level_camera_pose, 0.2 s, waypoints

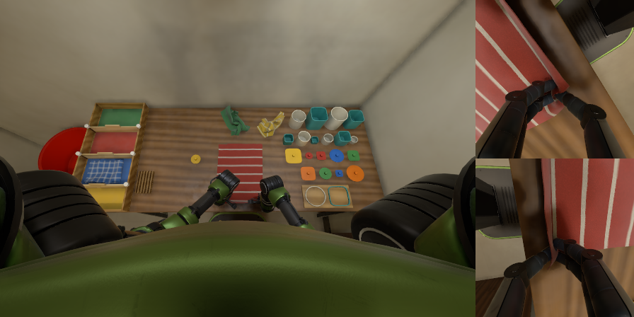R 120 990 147, -8 98 18, -5 -18 98, 0, tips 0 -5 146, 12 5 148, -12 6 148. L -66 992 163, 8 99 9, -66 12 -74, 0, tips 0 7 147, 12 -6 148, -12 -7 148. Base. Head 0 69. Camera 1015, 0 93 36, 100 0 0
R530748287492598518495482598000t500500500i500500500m500500500 L483748291508599509434512426000t500500500i500500500m500500500 B500500500 E500500

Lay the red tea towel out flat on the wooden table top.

R530747286t500501498i500499498m500499498 L482748290t500501498i500499498m500499499
